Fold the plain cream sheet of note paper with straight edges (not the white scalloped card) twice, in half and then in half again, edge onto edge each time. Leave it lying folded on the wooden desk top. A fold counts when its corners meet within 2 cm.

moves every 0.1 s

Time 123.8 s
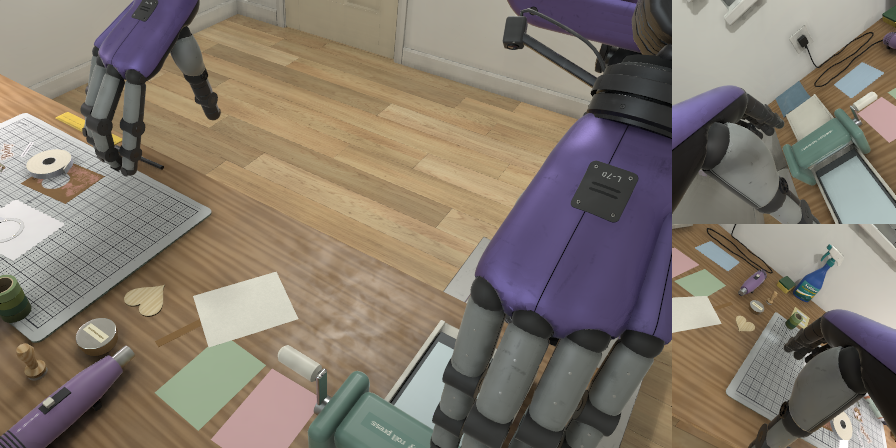C542 R429633458501600500441500419168t526482716i537682718m507683719r478684713l451681680e465512601 L540613328500600500558500581168t526518716i537318718m507317719r478316713l451319680e671556306

R501499502 L501499501
R501500501
hold
Re487521495 L501500501e499502501
Re487520495 Le499500502
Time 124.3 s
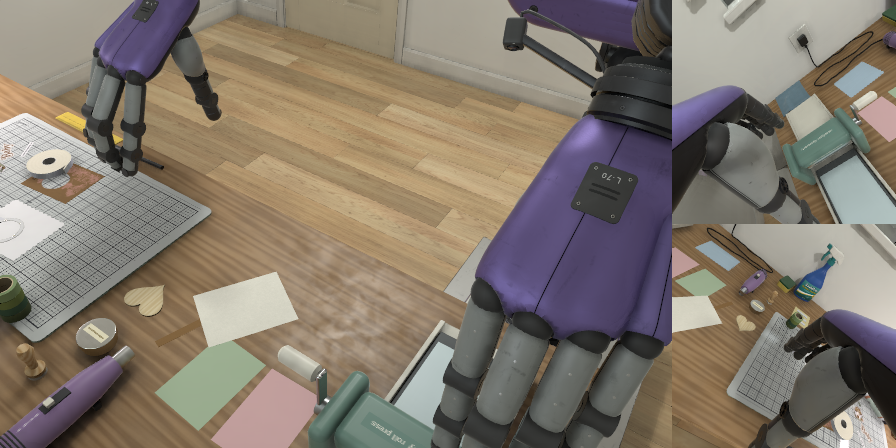C542 R429633458501600500442501419168t526482716i537682718m507683719r478684713l451681680e464512600 L540613328500600500558500581168t526518716i537318718m507317719r478316713l451319680e671556306

Re486520495 Le500499502
Re486521495 Le500500502
Re486521495 L500500501e500498503
R501500502e486521495 Le500497503
Re486520495 Le500496503
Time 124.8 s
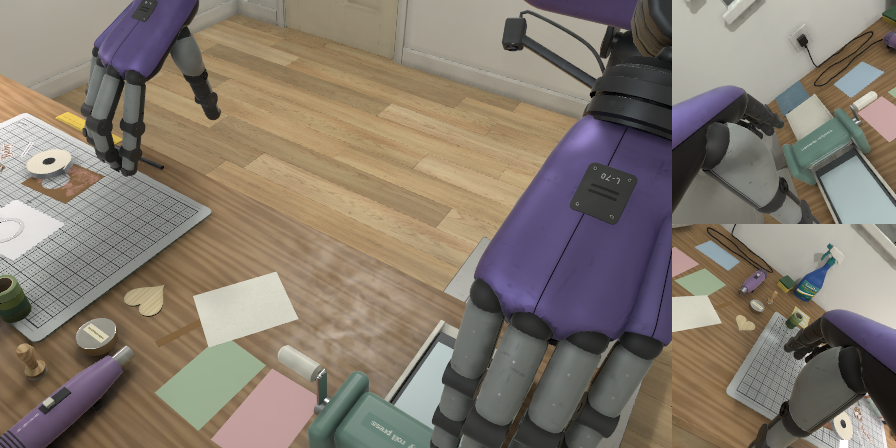C542 R429633458501600500442501419168t526482716i537682718m507683719r478684713l451681680e462510600 L540613328500600500558500581168t526518716i537318718m507317719r478316713l451319680e672552306

Re486521495 Le501495503
R501500501e487522495 Le501495503
Re488522496 Le501495503
Re489522496 Le501495503
Re490521496 Le500494504
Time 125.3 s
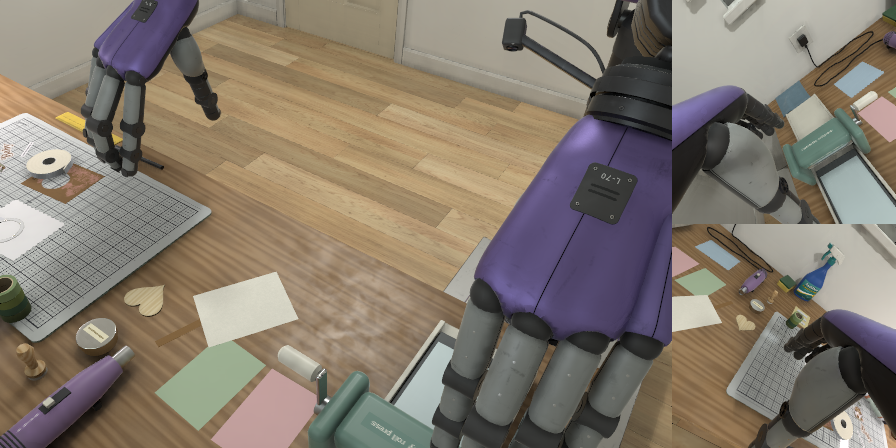C542 R429634458501600500442501419168t526482716i537682718m507683719r478684713l451681680e460509600 L540613328500600500558500581168t526518716i537318718m507317719r478316713l451319680e673547308

Re490521495 Le500494504
Re491520495 Le500493504
Re492521496 Le500493504
Re493521496 Le500493504
Re493520496 Le500493504
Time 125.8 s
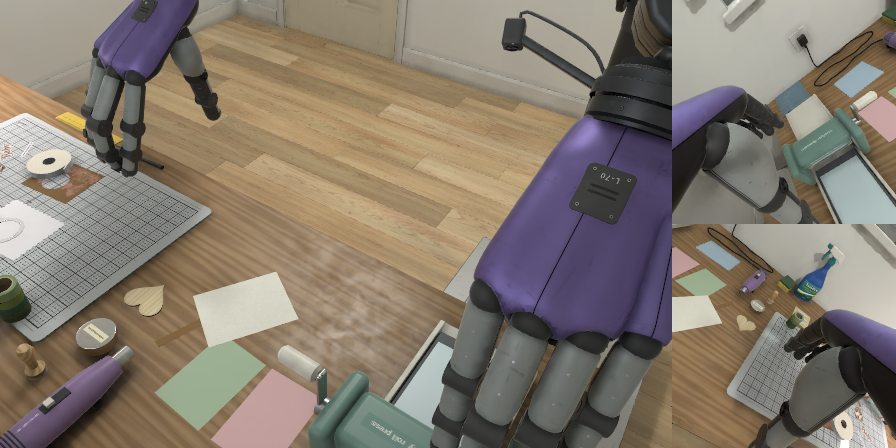C542 R429633458501600500442501419168t526482716i537682718m507683719r478684713l451681680e458508599 L540613328500600500558500581168t526518716i537318718m507317719r478316713l451319680e674541309

Re494520495 Le500493504
Re495520496 Le499492504
Re496520496 Le499493504
Re497520496 Le499493504
R501498502e497519496 L501498501e499492504
